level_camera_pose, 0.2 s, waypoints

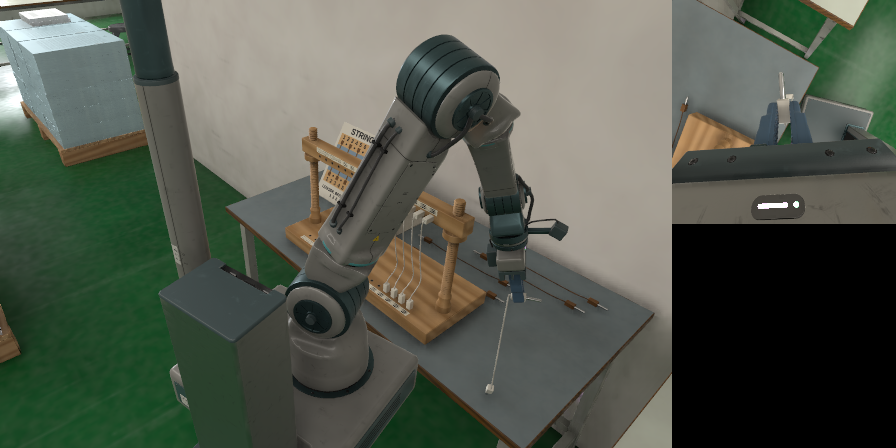R 363 651 737, 29 95 -10, -31 0 -95, 13. Base. Camera 977, 0 55 83, 100 0 0
R591663434529595490469500405013 B500500500

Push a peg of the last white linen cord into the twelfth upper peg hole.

R591663434529595490467499405000 B499500499
